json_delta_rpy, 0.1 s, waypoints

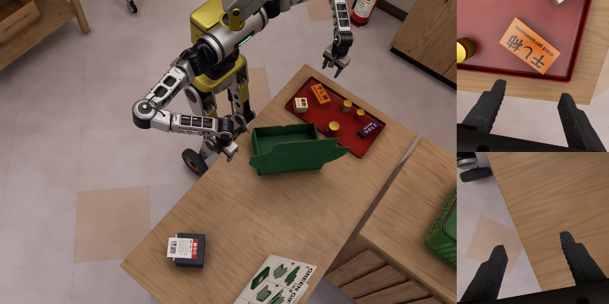R 335 -336 984, 0 0 -100, 100 0 0, 60. L 381 326 980, 0 0 -100, -100 0 0, 60. Base. Camera 799 -884 2448, -28 35 -90, 72 70 5

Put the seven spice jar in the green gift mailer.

{"right": {"position": {"x": -0.5, "y": 0.8, "z": 0.3}, "rotation": {"roll": 0.4, "pitch": -0.2, "yaw": 0.2}}, "left": {"position": {"x": 0.0, "y": 0.0, "z": 0.1}, "rotation": {"roll": 0.0, "pitch": -0.2, "yaw": 0.0}}, "base": {"forward": 44.7, "left": -1.7, "turn_left": -3.9}}
